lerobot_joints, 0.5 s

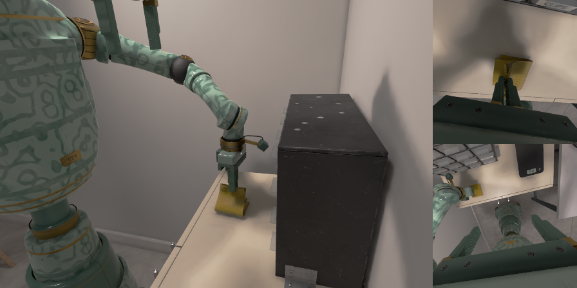R joints 122 15 -92 91 -101 116 -143, 411 -23 473, 0 0 -100, 0 -100 0, 110. L joints 69 31 -93 73 100 -79 60, 504 197 63, -2 -7 -100, -10 -99 7, 6. Torso joints 420. Camera 685 -427 474, -31 87 -38, 95 31 -8
{"right_j1.pos": 121.8, "right_j2.pos": 15.1, "right_j3.pos": -92.5, "right_j4.pos": 90.6, "right_j5.pos": -101.4, "right_j6.pos": 116.1, "right_j7.pos": -142.8, "right_grip.pos": 100, "left_j1.pos": 69.3, "left_j2.pos": 31.2, "left_j3.pos": -93.2, "left_j4.pos": 72.5, "left_j5.pos": 100.2, "left_j6.pos": -79.3, "left_j7.pos": 60.5, "left_grip.pos": 5, "t1.pos": 420.2}

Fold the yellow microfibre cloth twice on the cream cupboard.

{"right_j1.pos": 121.9, "right_j2.pos": 15.1, "right_j3.pos": -92.5, "right_j4.pos": 90.6, "right_j5.pos": -101.4, "right_j6.pos": 116.1, "right_j7.pos": -142.8, "right_grip.pos": 100, "left_j1.pos": 66.5, "left_j2.pos": 30.9, "left_j3.pos": -92.6, "left_j4.pos": 68.7, "left_j5.pos": 98.3, "left_j6.pos": -75.9, "left_j7.pos": 56.0, "left_grip.pos": 20, "t1.pos": 420.2}
